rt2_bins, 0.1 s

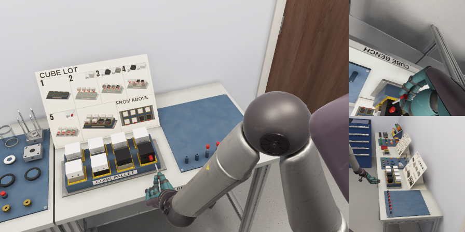R 449 263 870, 100 -5 -6, -4 26 -96, 0, tips 15 39 124, 24 57 126, 6 52 124, -10 43 56, -22 42 51. Base. Camera -90 369 1602, 72 -22 -65, -31 -95 -2

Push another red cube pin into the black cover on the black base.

0 128 128 128 128 128 128 255 128 128 128 128 128 128 128 128 128 128 128 128 128 128 128 128 128 128
